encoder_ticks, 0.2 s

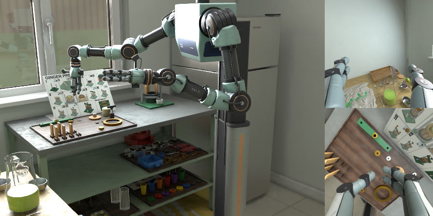R joints 51 30 37 19 -88 90, 611 -540 196, 7 -2 -100, -40 -91 -1, 16, tips 0 -17 145, 12 16 147, -12 16 147. L joints -15 8 132 -3 -23 91, 550 251 418, 100 -3 8, -1 -98 -18, 126, tips 0 75 145, 12 -74 147, -12 -74 147. Torso joints 897. Base. Camera 734 1594 650, -28 -92 -26, -96 29 -1
2632,2395,2471,2268,1043,3072,16,0,-17,145,12,16,147,-12,16,147,1881,2142,3553,2008,1791,3083,126,0,75,145,12,-74,147,-12,-74,147,897,0,0,2048

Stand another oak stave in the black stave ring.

2628,2399,2474,2274,1043,3070,16,0,-17,145,12,15,146,-12,16,147,1878,2129,3558,2017,1790,3061,126,0,75,145,12,-74,147,-12,-74,147,897,12,30,2103
